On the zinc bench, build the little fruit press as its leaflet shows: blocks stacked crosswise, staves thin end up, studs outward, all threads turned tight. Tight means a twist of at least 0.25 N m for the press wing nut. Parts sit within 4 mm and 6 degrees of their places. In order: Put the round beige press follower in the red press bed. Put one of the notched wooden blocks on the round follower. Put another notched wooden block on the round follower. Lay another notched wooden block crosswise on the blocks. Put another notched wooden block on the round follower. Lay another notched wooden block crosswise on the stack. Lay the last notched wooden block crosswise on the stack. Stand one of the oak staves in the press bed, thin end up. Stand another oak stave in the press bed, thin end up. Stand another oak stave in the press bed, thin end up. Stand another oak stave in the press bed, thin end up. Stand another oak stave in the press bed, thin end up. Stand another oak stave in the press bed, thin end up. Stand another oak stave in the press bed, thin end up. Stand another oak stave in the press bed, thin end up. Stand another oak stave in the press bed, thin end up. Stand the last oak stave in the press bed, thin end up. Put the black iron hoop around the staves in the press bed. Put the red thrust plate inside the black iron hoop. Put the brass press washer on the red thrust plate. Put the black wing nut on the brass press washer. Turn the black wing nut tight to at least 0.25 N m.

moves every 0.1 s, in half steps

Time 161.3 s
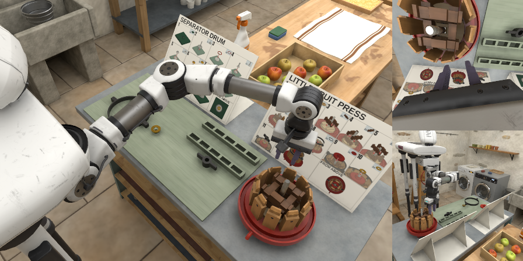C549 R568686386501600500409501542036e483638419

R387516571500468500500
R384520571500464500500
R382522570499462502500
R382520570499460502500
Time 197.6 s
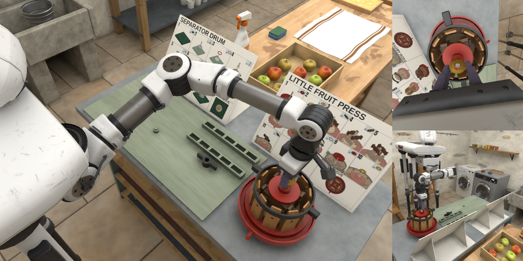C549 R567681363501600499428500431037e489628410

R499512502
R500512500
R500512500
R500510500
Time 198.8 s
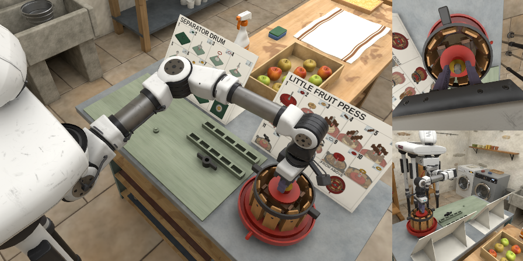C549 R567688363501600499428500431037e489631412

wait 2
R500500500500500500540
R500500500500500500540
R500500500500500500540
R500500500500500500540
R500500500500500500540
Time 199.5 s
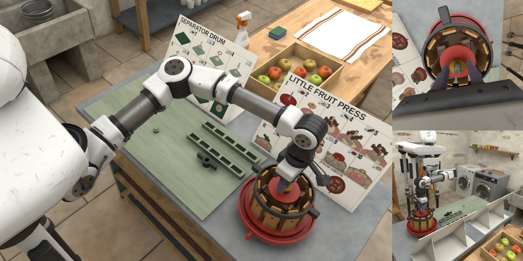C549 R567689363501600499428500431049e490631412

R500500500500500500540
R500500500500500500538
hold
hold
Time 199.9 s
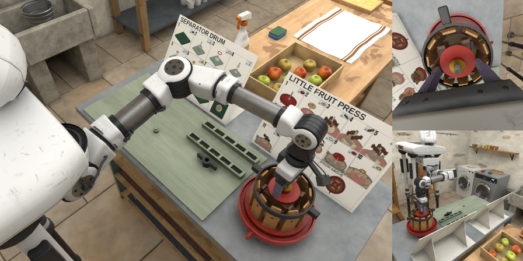C549 R567689363500600499428500431082e490631412

hold
R500496500
R500480500
R499460502
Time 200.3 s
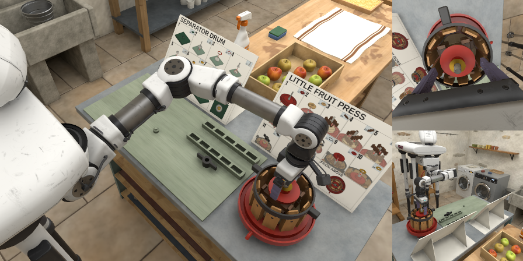C549 R567687363500600499428500431102e489631412

R494446505500498500500
R483442513500492500500
R453466540500470500500
R422498569500448500500
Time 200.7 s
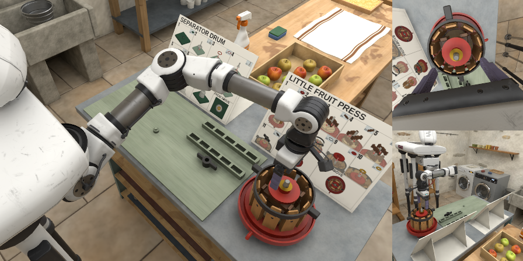C549 R563677367501600499435500424102e484625414

R404524584500430500500
R403538582499422502500e399516570
R404546581499420502500e399536567
R407552580499420502500e396528555
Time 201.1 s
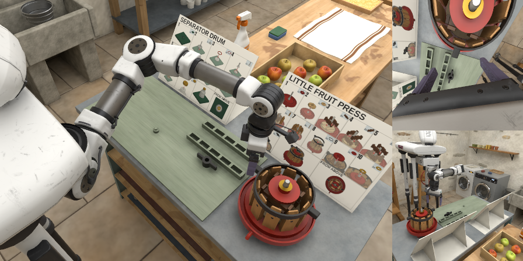C549 R543684385501600499484499401102e462627429

R408556579500420503500e393510541
R409562577500420503500e396506531
R414572574502420501500e401512524
R422580567500422500500e411518517
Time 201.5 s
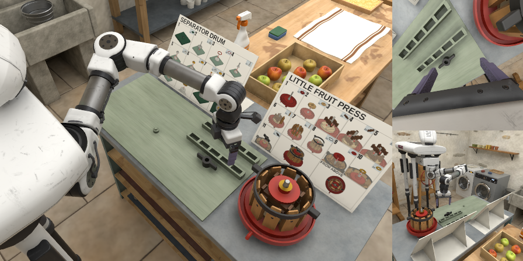C549 R524697401501600500542500409102e440629436

R438588551499432502500
R456592537499448502500
R476578520502472501500
R492554507
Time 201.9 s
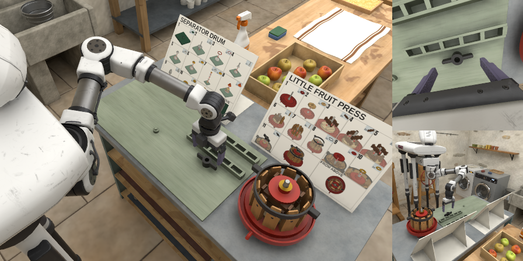C549 R514715410500600500573500431102e430635439

R500526500500500500500
hold
hold
hold
hold
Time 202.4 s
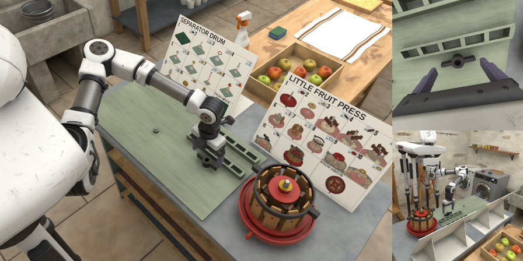C549 R514719410500600500573500431102e431637439

R500514500
R501528498
R503534500
R502530501
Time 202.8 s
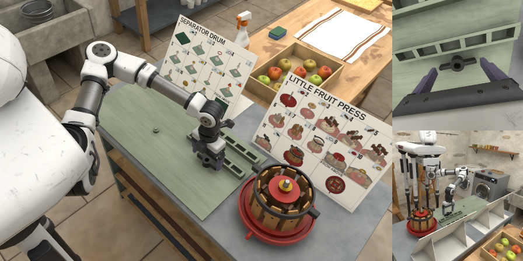C549 R514723410500600500573500431102e432639440

R499526502
R500522500
hold
R500504500
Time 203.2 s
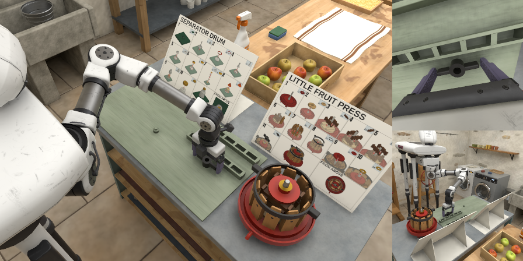C549 R514728410500600500573500431102e433642440

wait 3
R500500500500500500460
R500500500500500500460
R500500500500500500460
hold
R500500500500500500460
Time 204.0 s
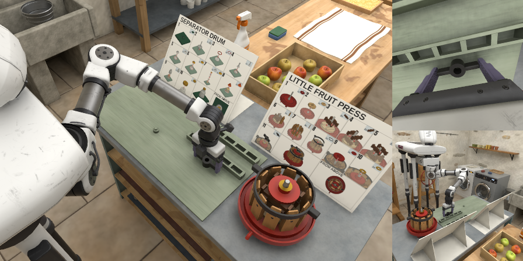C549 R514728410500600500573500431091e433642440

R500500500500500500490
R500486500500500500490
R501460498500500500490
R511430488500510500500
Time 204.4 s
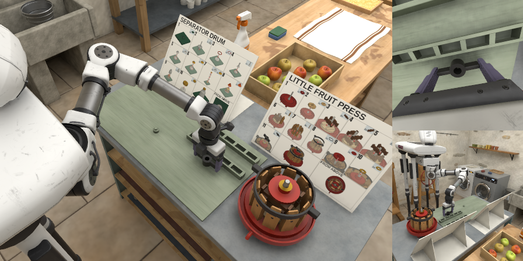C549 R514725410500600500573500431091e432640440

R526406472500526500500
R543400452500538500500
R552404436500544500500
R555414424500548500500
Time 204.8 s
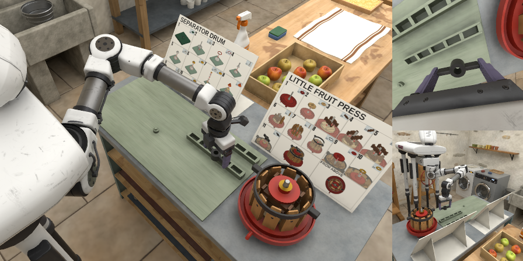C549 R522705401500600500554500416091e440631437

R555422414500548500500
R558428411500548500500
R562432409500548500500
R568434413500548500500
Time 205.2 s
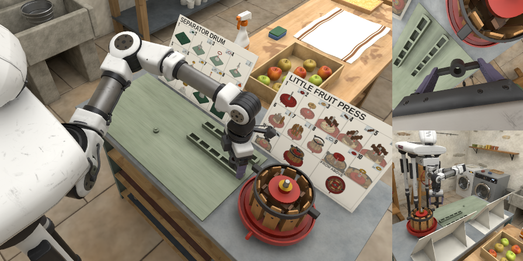C549 R534689382500600500521500402091e457625430

R576436419500548500500e596494454
R588442430498548499500
R600448444498546499500
R604462462500538500500
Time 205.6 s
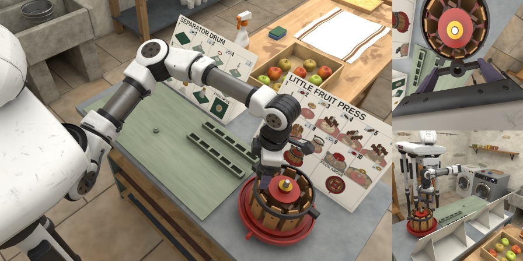C549 R549678368500600499489499401091e478624419

R596484476501526498500
R570510489501514498500
R536526499
R510526503
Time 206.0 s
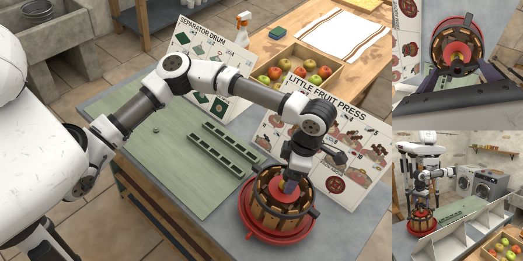C549 R567677363499600500473499404091e490627410

R500514503
hold
R498500499500500500500
hold
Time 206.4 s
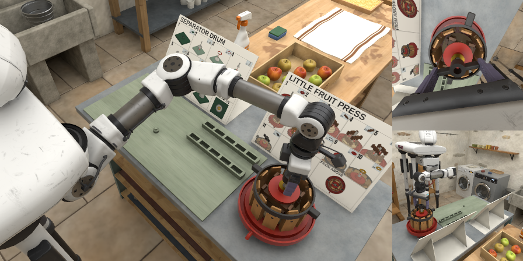C549 R567679363500600500473500404091e490628410

R500498500
hold
hold
hold
R499502502
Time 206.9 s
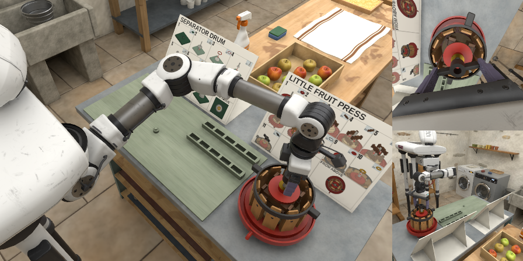C549 R567679363500600500473500404091e490628410

R497506500498502499500
R498508499
R500508500
R500510500
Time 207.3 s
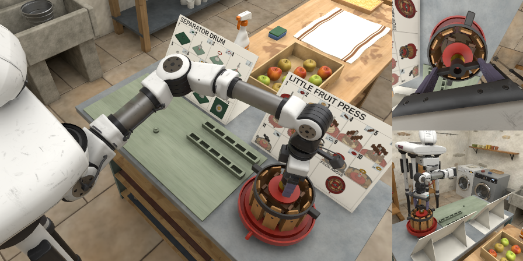C549 R567681363500600499472499404091e489629411

R500510500
R500508500
hold
hold
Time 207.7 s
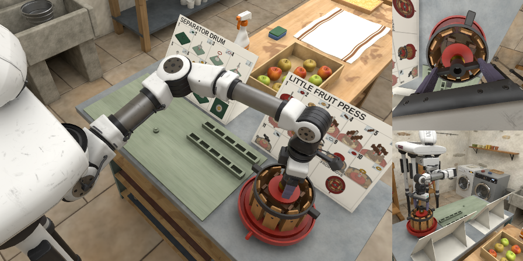C549 R567682363500600499472499404092e489630411

hold
R499498502500512500500
R499500502500532500500
R499500502500556500500
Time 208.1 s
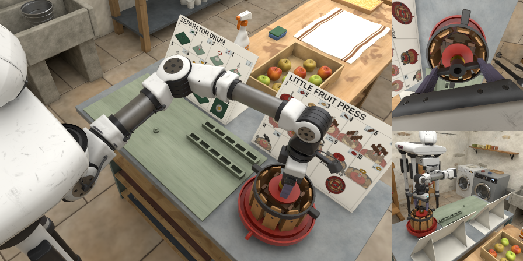C549 R567682363500600499462499407091e489630411

R500502500500578500500
R500502500500592500500
R500500500501594498500
R499500502501594498500
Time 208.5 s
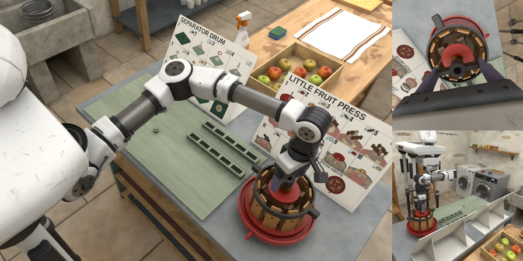C549 R567682363500600499411500454091e490633412

R499500502501594498500
R500500500501594498500
R500500500501594498500
R500500500501594498500
